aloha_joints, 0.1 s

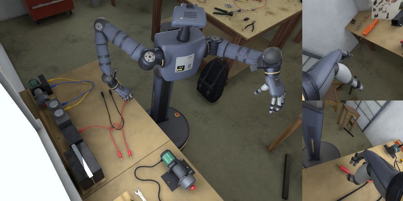R joints 60 145 -130 133 -47 37 62, 32 -365 52, -5 4 -100, 59 81 0, 34, tips 15 22 124, 24 72 125, 6 71 125, -10 40 66, -22 39 60. L joints 100 32 -55 88 65 -107 45, 586 171 460, 0 0 -100, -100 0 0, 96, tips 15 12 123, 21 -106 124, 4 -106 125, -13 -107 122, -28 -104 102. Torso joints 754. Base. Camera 962 -593 1248, -56 26 -79, 36 93 5
[1.737, 0.551, -0.957, 1.532, 1.133, -1.874, 0.787, 1.00, 0.015, 0.012, 0.123, 0.021, -0.106, 0.124, 0.004, -0.106, 0.125, -0.013, -0.107, 0.122, -0.028, -0.104, 0.102, 1.054, 2.526, -2.266, 2.317, -0.824, 0.638, 1.076, 0.35, 0.015, 0.022, 0.124, 0.024, 0.072, 0.125, 0.006, 0.071, 0.125, -0.010, 0.040, 0.066, -0.022, 0.039, 0.060, 0.754, 0.000, 0.000, 0.000]

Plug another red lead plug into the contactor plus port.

[1.736, 0.551, -0.957, 1.533, 1.133, -1.873, 0.787, 1.00, 0.015, 0.012, 0.123, 0.021, -0.106, 0.124, 0.004, -0.106, 0.125, -0.013, -0.107, 0.122, -0.028, -0.104, 0.102, 1.044, 2.516, -2.335, 2.323, -0.770, 0.556, 1.025, 0.35, 0.015, 0.022, 0.124, 0.023, 0.071, 0.125, 0.006, 0.071, 0.125, -0.010, 0.040, 0.066, -0.021, 0.040, 0.059, 0.755, 0.000, 0.000, 0.000]
